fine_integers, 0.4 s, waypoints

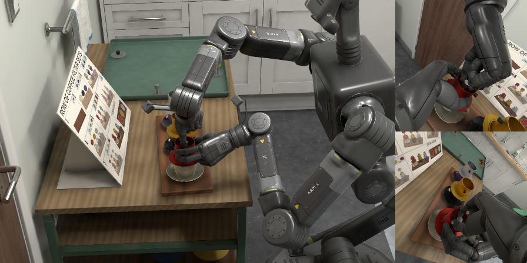R 509 5 144, 0 -1 -100, -9 -100 1, 4, tips 17 33 124, 16 59 125, 6 45 62, -10 43 56, -22 42 51. L 505 7 120, 76 -51 -41, -56 -83 0, 51, tips 15 -14 124, 24 -80 125, 6 -80 125, -10 -43 56, -22 -42 51. Base. Camera 564 1388 1099, -6 -83 -56, -100 8 -2
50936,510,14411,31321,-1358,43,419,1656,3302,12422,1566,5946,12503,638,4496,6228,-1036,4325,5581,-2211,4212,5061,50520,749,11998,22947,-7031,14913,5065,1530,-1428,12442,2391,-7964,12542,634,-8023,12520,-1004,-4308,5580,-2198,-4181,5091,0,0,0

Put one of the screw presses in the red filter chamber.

50684,458,15361,31391,1755,-22,687,1690,3072,12465,1566,6046,12503,634,4506,6233,-1071,4278,5538,-2172,4208,5057,50684,565,11882,22973,-7018,14913,3621,1649,-4424,11741,2278,-6518,12345,614,-6618,12130,-1035,-4250,5583,-2161,-4181,5085,4,-19,-3
